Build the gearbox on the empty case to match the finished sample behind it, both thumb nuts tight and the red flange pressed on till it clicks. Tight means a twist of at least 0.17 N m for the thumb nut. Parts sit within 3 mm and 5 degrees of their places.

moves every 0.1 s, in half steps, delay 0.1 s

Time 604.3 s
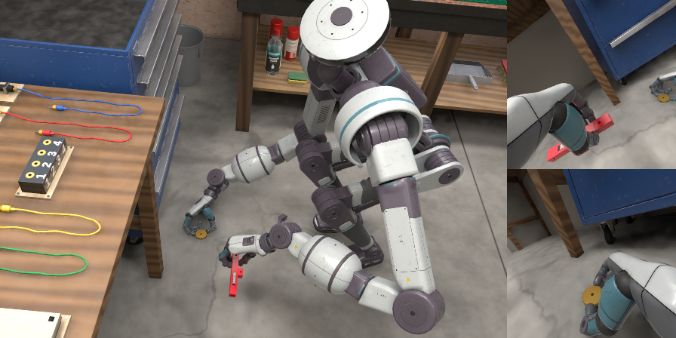C546 R470934565521564427404500473025t524527633i525590635m508554593e578846635 L504866489483599501598517496016t522460653i529424654m506424653e627798413

Rm500500496
Rt501511497i501490497m500500496
Rm500500496
Rm500500496
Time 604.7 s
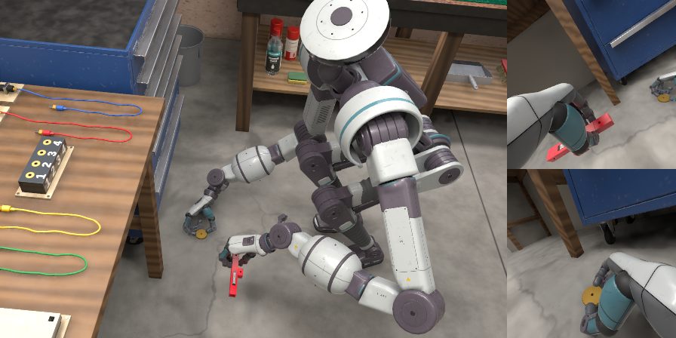C546 R470934565521564427404500473023t524528633i525588634m508554587e578846635 L504866489483599501598517496016t522460653i529424654m506424653e627798413

Rm500500496
hold
Rm500500496
hold
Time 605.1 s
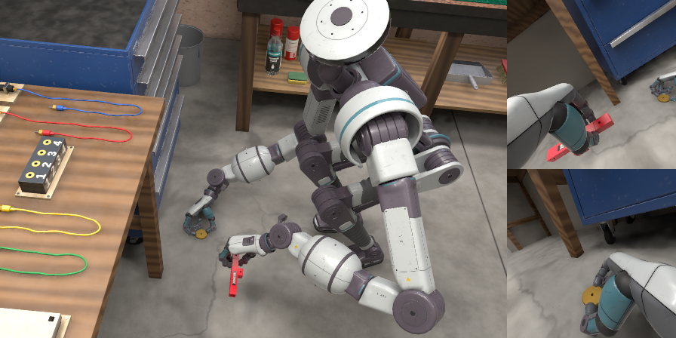C546 R470934565521565427404500473022t524528633i525588634m509554582e578846635 L504866489483599501598517496016t522460653i529424654m506424653e627798413

hold
Rt500506499i501495499m500501500
Rt499500500i500499500m500500502
Rt500499500i500501500
Rt500499500
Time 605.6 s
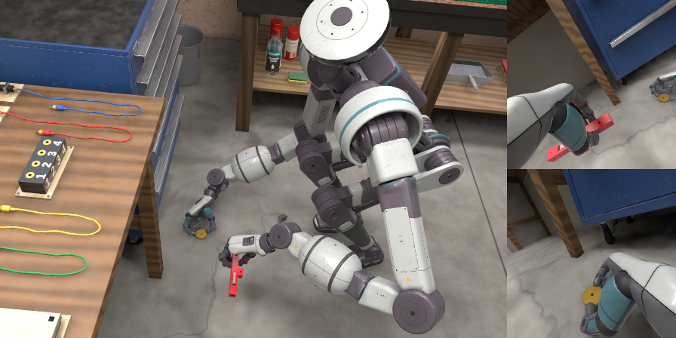C546 R470934565521565427404500473023t524528633i525589635m508554581e578846635 L504866489483599501598517496016t522460653i529424654m506424653e627798413

Rt500499500i500501500
Rt500498500
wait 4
Ri499501499
R500502500e498498510 Lt500474491i500516495m500511495
Re496498514
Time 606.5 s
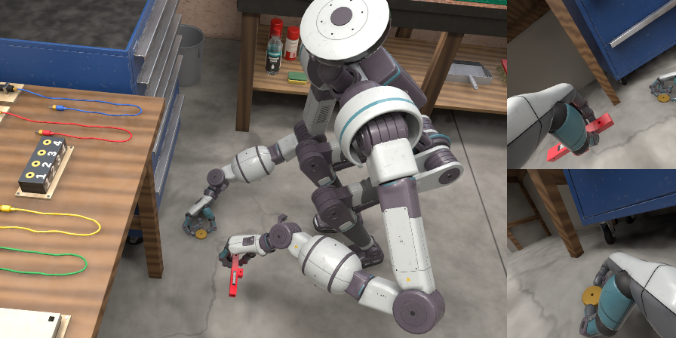C546 R470934565521564426404500473027t524525633i525591634m508554581e578846635 L504866489483599501598517496016t522460653i529424654m506424653e627798413

R500504500i500500501m500500504
Rm500499504
R500504500m500500503e495496509
R500500500m500500504e500500500
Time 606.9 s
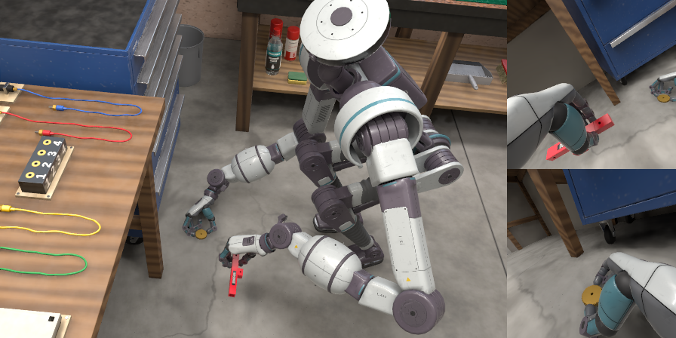C546 R470935565521565427404500473027t524525633i525591635m508553585e577846637 L504866489483599501598517496016t521461653i530425654m505424653e627798413

Rm500501503
Rm500501503
hold
hold
hold
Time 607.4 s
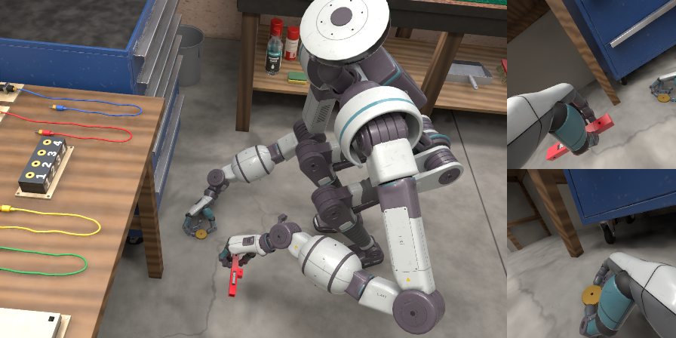C546 R470935565521565427404500473027t524525633i525591635m508554588e578846637 L504866489483599501598517496016t521461653i530425654m505424653e627798413

R500502500t500503500i500497500m500501505
Rt500505500i501495500
Rt500505500i500499500
R500502500499500498500t500501499i500498499m500500501
Rt500505498i501494497m500500498
Rt501509497i502489496m500500496
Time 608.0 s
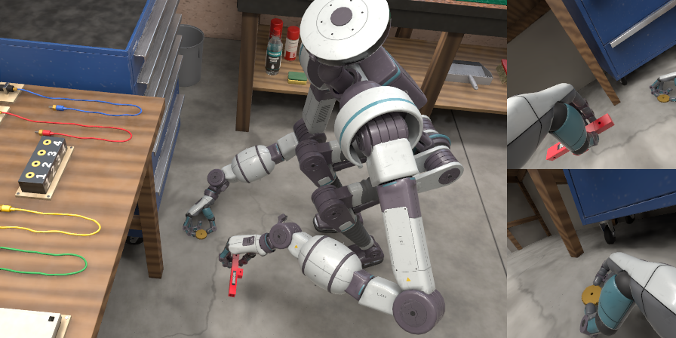C546 R470935565521565426404500473024t524528634i525590635m508554592e578846637 L504866489483599501598517496016t521461653i530425654m505424653e627798413

Rt501510497
Rt501511497i502489497m501500496
Rm501500496
hold
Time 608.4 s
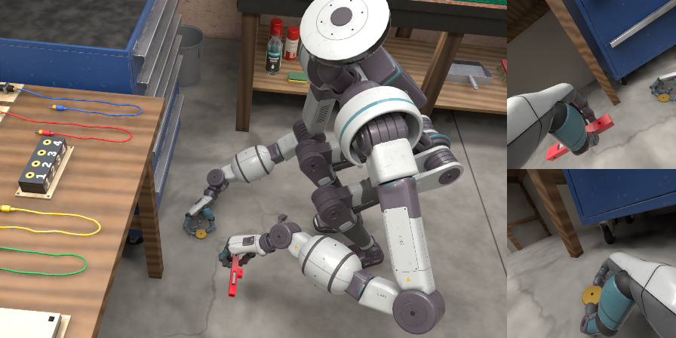C546 R469935565521564426404500473023t524528633i525588634m508555589e577846637 L504866489483599501598517496016t521461653i530425654m505424653e627798413

Rm500500496
R502500499
R502496499i501489497m500500496
R502492499
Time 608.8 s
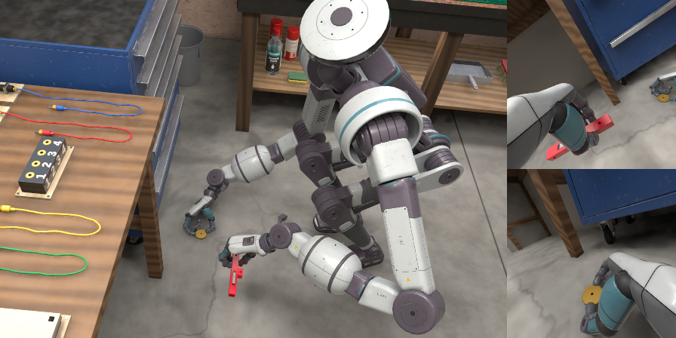C546 R469935565521564426404500472023t524528633i526588635m509555584e577846637 L504866489483599501598517496016t521461653i530425654m505424653e627798413

R500490500t501507498i500493498m500500496
R500488500t501504499i501495499
R500486500i501495499m500501497
R500490500
